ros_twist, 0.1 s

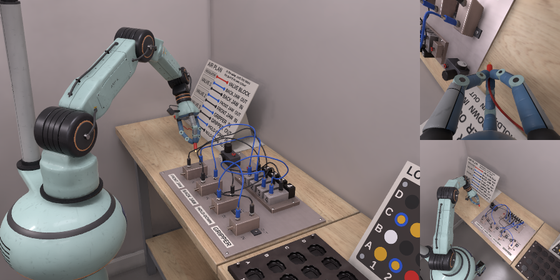R 506 179 62, -12 -57 -81, 16 79 -59, 1, tips 0 -9 147, 8 3 147, -8 5 147. Camera -279 -1015 755, 53 73 -44, 81 -59 -2

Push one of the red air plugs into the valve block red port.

twist: {linear: {x: -0.004, y: 0.004, z: 0.022}, angular: {x: 0.06, y: 0.00, z: 0.00}}
gripper: {position: 0.000}
thumb: {thumb_x: 0.000, thumb_y: 0.000, thumb_z: 0.000}
index: {index_x: 0.000, index_y: 0.000, index_z: 0.000}
middle: {middle_x: 0.000, middle_y: 0.000, middle_z: 0.000}
